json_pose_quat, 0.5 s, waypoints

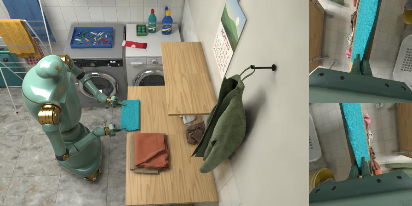R 484 -111 860, 95 26 -18, 17 4 98, 8. L 484 118 859, 95 -26 -17, -17 4 -99, 7. Base. Camera 615 -1070 2450, 6 60 -80, 100 -6 3
{"right": {"position": [0.484, -0.111, 0.860], "rotation": [0.389, 0.467, 0.609, 0.509], "gripper": 0.008}, "left": {"position": [0.484, 0.118, 0.859], "rotation": [0.391, -0.465, 0.607, -0.512], "gripper": 0.007}, "base": [0.000, 0.000, 0.000]}

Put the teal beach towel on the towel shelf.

{"right": {"position": [0.509, -0.112, 1.044], "rotation": [0.392, 0.465, 0.609, 0.510], "gripper": 0.007}, "left": {"position": [0.510, 0.117, 1.040], "rotation": [0.389, -0.467, 0.610, -0.508], "gripper": 0.004}}
